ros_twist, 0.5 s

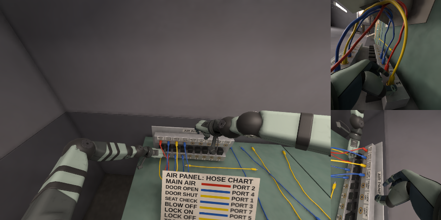R 532 -129 1184, 28 -20 -94, 70 71 6, 17, tips 13 19 105, 13 60 105, 5 37 62, -9 34 55. L 578 89 899, 50 -12 -86, 0 99 -14, 17, tips 13 -19 104, 13 -60 105, 5 -37 62, -8 -33 55. Base. Camera 143 9 1598, 81 9 -58, 11 -99 0

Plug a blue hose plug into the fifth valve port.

right_twist: {linear: {x: 0.000, y: -0.004, z: -0.007}, angular: {x: 0.00, y: 0.00, z: -0.02}}
right_gripper: {position: 0.016}
right_thumb: {thumb_x: 0.000, thumb_y: 0.000, thumb_z: 0.000}
right_index: {index_x: 0.000, index_y: 0.000, index_z: 0.000}
right_middle: {middle_x: 0.000, middle_y: 0.000, middle_z: 0.000}
right_ring: {ring_x: 0.000, ring_y: 0.000, ring_z: 0.000}
left_twist: {linear: {x: -0.015, y: -0.001, z: 0.010}, angular: {x: 0.00, y: 0.01, z: -0.01}}
left_gripper: {position: 0.016}
left_thumb: {thumb_x: 0.000, thumb_y: 0.000, thumb_z: 0.000}
left_index: {index_x: 0.000, index_y: 0.000, index_z: 0.000}
left_middle: {middle_x: 0.000, middle_y: 0.000, middle_z: 0.000}
left_ring: {ring_x: 0.000, ring_y: 0.000, ring_z: 0.000}
cmd_vel: {linear: {x: 0.000, y: 0.000}, angular: {z: 0.000}}
